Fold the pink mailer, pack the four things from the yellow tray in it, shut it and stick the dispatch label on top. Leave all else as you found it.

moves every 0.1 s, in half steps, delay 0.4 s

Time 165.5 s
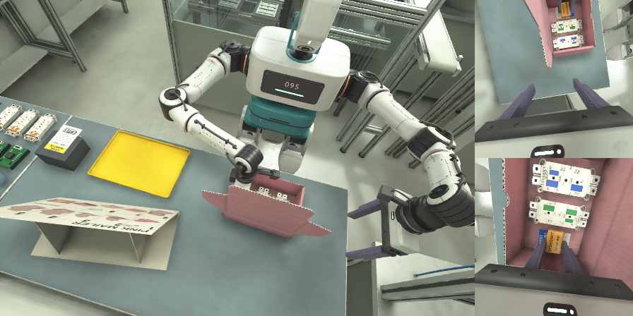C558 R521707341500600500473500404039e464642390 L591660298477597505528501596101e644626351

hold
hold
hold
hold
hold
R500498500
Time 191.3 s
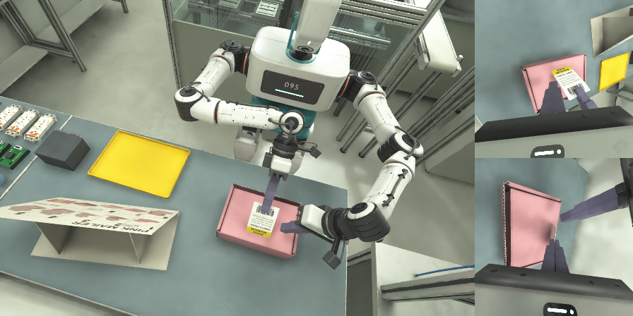C558 R536671317483577438480436426000e478634383 L547674306461590520413456524000e622629348

R505538521 L469544508
R506540515 L475544508
R504536509 L486534503
R501532506 L496522501
R500518502 L500516500
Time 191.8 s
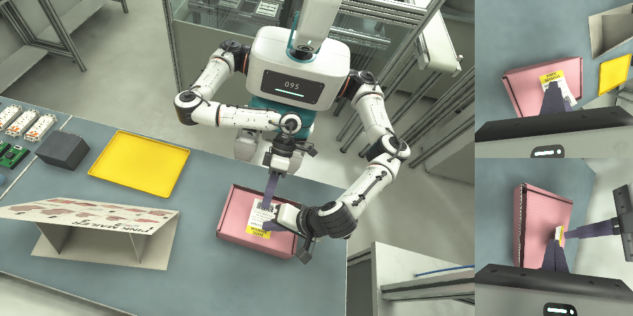C558 R538681324483576438480435426000e477639383 L536683309461590520413456524000e615634347

R500506500 L500514500
hold
R500500500500502500516
hold
hold
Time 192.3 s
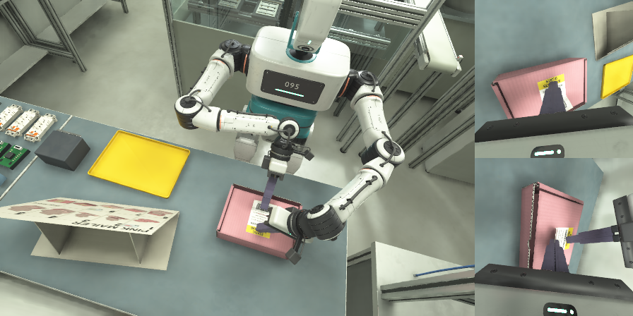C558 R538687326483576438480435426000e477642383 L534689310460589520414456524000e615637347

R500500500502500500500
hold
hold
R500498502
R502488510
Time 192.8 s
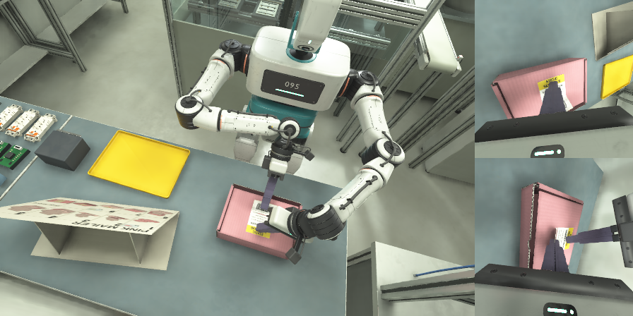C558 R538687326483576438480436426016e477642383 L534689310460589520414456524000e615637347

R504478517
R507474519 L502498500499498496500
R505472521e502478500 L502488500497498488500
R503474530e499464502 L500488500490500474500
R502476541500500500484e495454505 L498492500482500461520
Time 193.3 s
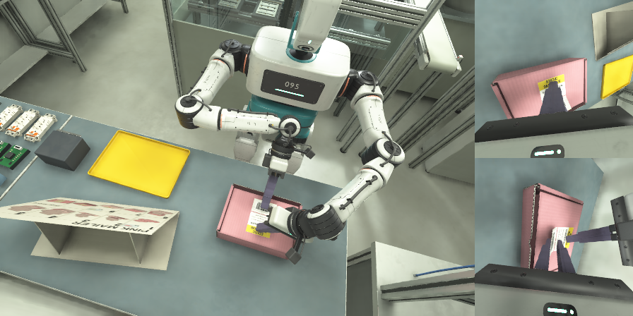C558 R539685328483577438480436426016e477641383 L534689310460589520414456524000e615637347

R496490559504500499500e490450511 L498502500475498457500
R488506571506500499500e481450515 L500510498470496462500e453464518
R476530563506500499500e474468519 L501520498475498473500
R470548546 L501524498482498486500
R468556528 L500520498492500494500
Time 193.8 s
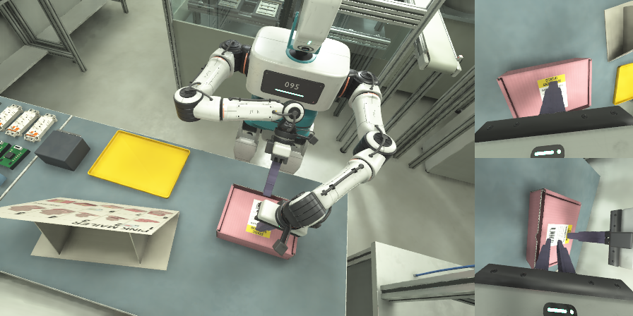C558 R540679338483577439480436426016e476631384 L534687310485598508405483527000e603629350

R471554515 L500512498
R477548499 L501502504504500499500
R487536489 L503490514506500499500
R492520485 L509490537506500499500
R494508485 L515498554504500499500
